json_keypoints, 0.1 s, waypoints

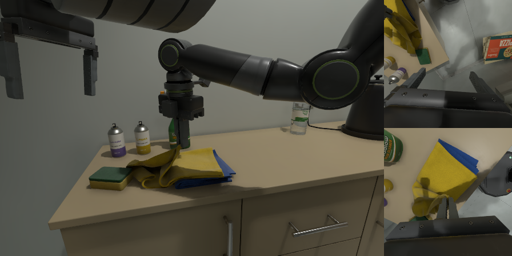R 583 -117 113, 4 -5 -100, -99 13 -5, 4. L 667 103 266, 10 11 -99, -21 97 9, 110. Camera 299 244 286, 55 -79 -29, -83 -56 -4
{"right": {"points": [577.7, -111.4, 232.5, 594.4, -118.7, 113.3, 570.7, -115.5, 112.2]}, "left": {"points": [655.1, 89.1, 384.6, 653.7, 166.1, 272.0, 680.9, 39.6, 260.1]}}

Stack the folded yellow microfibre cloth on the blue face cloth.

{"right": {"points": [551.8, -117.2, 233.3, 565.0, -125.1, 113.6, 541.6, -114.8, 113.1]}, "left": {"points": [655.5, 88.8, 384.7, 653.9, 166.1, 272.2, 680.8, 39.5, 260.0]}}
